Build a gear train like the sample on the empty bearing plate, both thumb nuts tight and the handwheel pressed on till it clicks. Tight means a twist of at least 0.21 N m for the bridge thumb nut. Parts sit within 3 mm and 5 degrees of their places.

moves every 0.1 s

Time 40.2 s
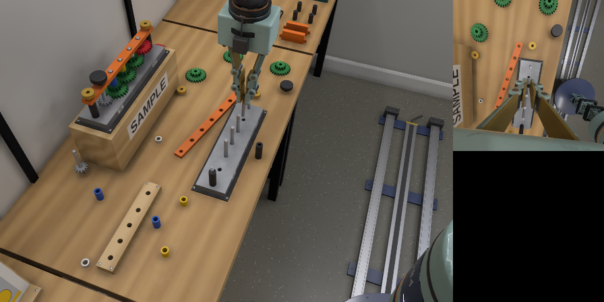C551 R510691449499600499594500465009e550504405

R500510500
hold
R500499500
hold
R500501500
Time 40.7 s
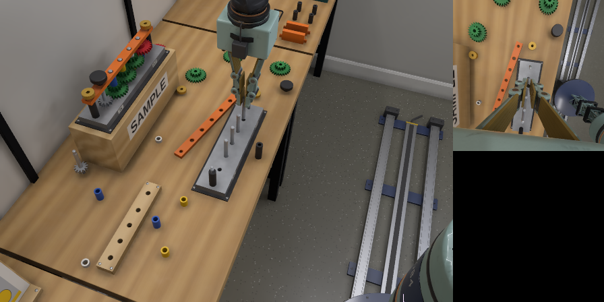C551 R510693449500600500594500465009e548505406

R500503500
R500507501
R500509501
R500510500
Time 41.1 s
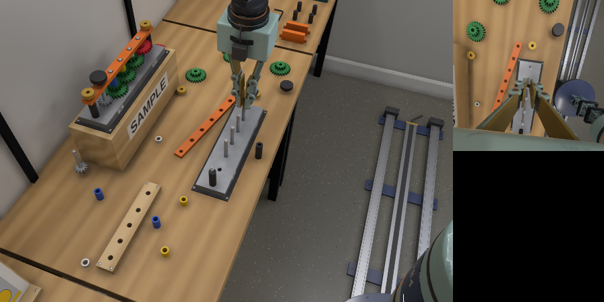C551 R510695449500600500594500465009e547507407

R500509499
R500508500
R500505500
hold
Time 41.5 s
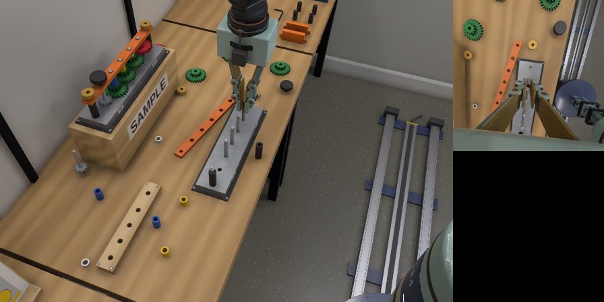C551 R510698449500600500594500465009e545509409

hold
R500500500
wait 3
R500500500500500500514
R500500500500500500513
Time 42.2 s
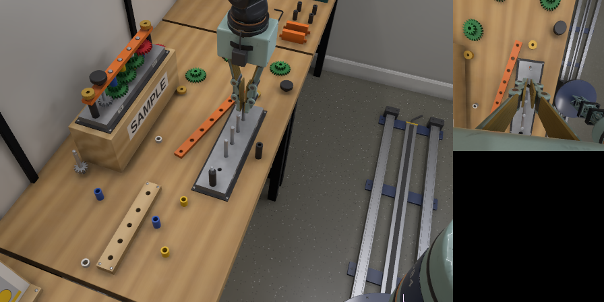C551 R510698449500600500594500465009e545509408

hold
hold
hold
hold
